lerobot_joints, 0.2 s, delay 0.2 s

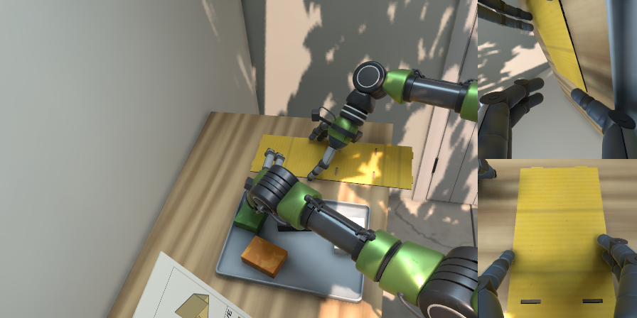R joints -11 30 57 49 -79 46, 704 8 17, 49 29 -82, 57 -82 5, 115, tips 0 -67 144, 12 61 147, -12 69 145. L joints 3 20 71 13 -54 -74, 744 137 58, 64 -68 -36, 19 59 -79, 36, tips 0 27 146, 12 -26 147, -12 -26 147. Torso joints 685. Base. Camera 219 551 774, 59 -38 -71, -67 -73 -16
{"right_j1.pos": -10.8, "right_j2.pos": 30.3, "right_j3.pos": 56.5, "right_j4.pos": 48.7, "right_j5.pos": -78.9, "right_j6.pos": 45.8, "right_grip.pos": 91, "right_thumb_x.pos": 0.0, "right_thumb_y.pos": -67.4, "right_thumb_z.pos": 144.4, "right_index_x.pos": 11.5, "right_index_y.pos": 61.2, "right_index_z.pos": 146.9, "right_middle_x.pos": -11.5, "right_middle_y.pos": 68.9, "right_middle_z.pos": 144.7, "left_j1.pos": 3.1, "left_j2.pos": 19.8, "left_j3.pos": 71.1, "left_j4.pos": 12.7, "left_j5.pos": -53.9, "left_j6.pos": -73.8, "left_grip.pos": 29, "left_thumb_x.pos": 0.0, "left_thumb_y.pos": 27.3, "left_thumb_z.pos": 145.6, "left_index_x.pos": 11.5, "left_index_y.pos": -26.2, "left_index_z.pos": 146.7, "left_middle_x.pos": -11.5, "left_middle_y.pos": -26.2, "left_middle_z.pos": 146.7, "t1.pos": 684.7, "forward.pos": 0.0, "left.pos": 0.0, "turn_left.pos": 0.0}

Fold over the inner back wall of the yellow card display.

{"right_j1.pos": -10.8, "right_j2.pos": 30.4, "right_j3.pos": 55.9, "right_j4.pos": 48.7, "right_j5.pos": -78.7, "right_j6.pos": 45.6, "right_grip.pos": 78, "right_thumb_x.pos": 0.0, "right_thumb_y.pos": -59.5, "right_thumb_z.pos": 148.0, "right_index_x.pos": 11.5, "right_index_y.pos": 60.3, "right_index_z.pos": 148.3, "right_middle_x.pos": -11.5, "right_middle_y.pos": 60.1, "right_middle_z.pos": 148.8, "left_j1.pos": 3.1, "left_j2.pos": 19.9, "left_j3.pos": 70.9, "left_j4.pos": 12.8, "left_j5.pos": -53.8, "left_j6.pos": -73.8, "left_grip.pos": 29, "left_thumb_x.pos": 0.0, "left_thumb_y.pos": 27.6, "left_thumb_z.pos": 145.6, "left_index_x.pos": 11.5, "left_index_y.pos": -26.2, "left_index_z.pos": 146.2, "left_middle_x.pos": -11.5, "left_middle_y.pos": -26.2, "left_middle_z.pos": 146.2, "t1.pos": 684.5, "forward.pos": 0.0, "left.pos": -0.2, "turn_left.pos": 0.0}
